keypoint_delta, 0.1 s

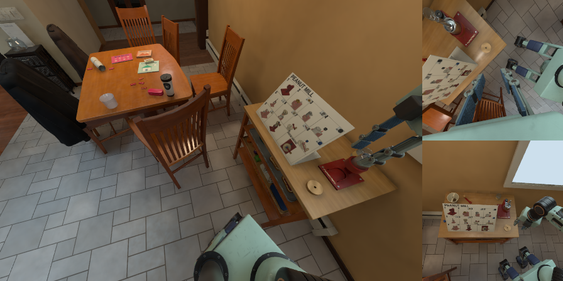R 417 329 192, 0 100 1, -26 1 -96, 45. Base. Head 50 55. Camera 690, 0 82 57, 100 0 0

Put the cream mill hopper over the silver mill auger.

R500500499500499501500499501 B502521472
